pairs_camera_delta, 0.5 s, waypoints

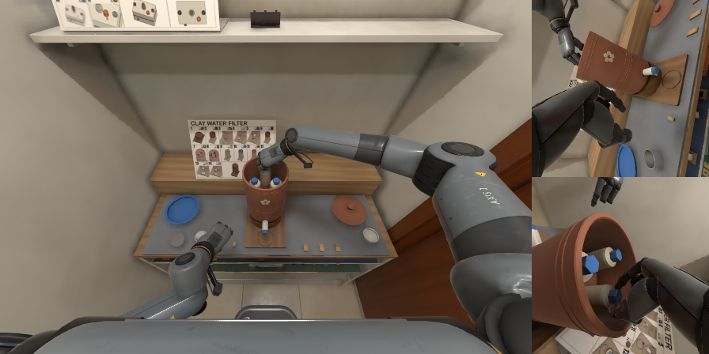R -1 -48 743, -21 20 96, -93 27 -26, 17, tips 17 23 124, 26 69 125, 6 44 75, -13 40 67. L -165 218 630, -30 31 90, -58 69 -43, 20, tips 17 -21 124, 26 -72 125, 6 -44 74, -13 -40 66. Base. Head 0 50. Camera 875, 0 -64 -77

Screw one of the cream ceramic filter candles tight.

R: position x=-1 y=+1 z=-1 rotation rx=-0.5 ry=-15.3 rz=-18.3 thumb thumb_x=+0 thumb_y=+1 thumb_z=+0 index index_x=+0 index_y=-1 index_z=+0 middle middle_x=+0 middle_y=+0 middle_z=+0 ring ring_x=+0 ring_y=+0 ring_z=+0 | L: position x=-1 y=+0 z=+0 grip=+1 thumb thumb_x=+0 thumb_y=+1 thumb_z=+0 index index_x=+0 index_y=-1 index_z=+0 middle middle_x=+0 middle_y=+0 middle_z=+0 ring ring_x=+0 ring_y=-1 ring_z=-1 | base forward=+0 left=+0 turn_left=+0.0 | head pan=+0.2 tilt=+0.0
